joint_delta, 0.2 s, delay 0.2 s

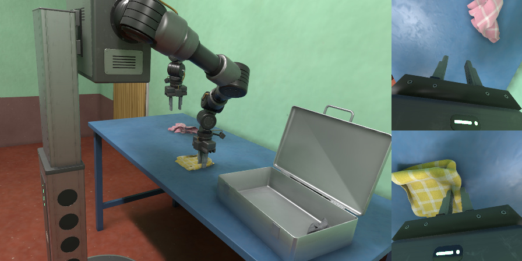R joints 66 3 -114 74 -59 -16 -21, 453 -50 16, 0 1 -100, 3 -100 -1, 19. L joints 94 38 -125 99 -60 -8 53, 522 335 182, 9 8 -99, 99 -14 7, 40. Torso joints 879. Base. Camera -268 -1038 541, 54 79 -29, 84 -54 8

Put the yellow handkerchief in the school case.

R496493499486503504495494 L500500500498500501499500 B500500500
